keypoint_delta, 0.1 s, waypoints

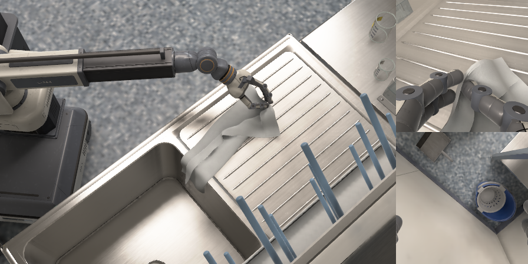R -845 1395 255, 0 100 0, 100 0 -9, 126, tips 0 -75 146, 12 74 147, -12 74 147. L 214 1460 768, 78 55 -30, -46 17 -87, 1, tips 0 8 146, 12 -6 148, -12 -14 146. Camera 2418, 0 91 41, 100 0 0

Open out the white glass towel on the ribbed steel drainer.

R499500499500500500500500500 L473429472472529497471531487t500490496i500511496m500503499
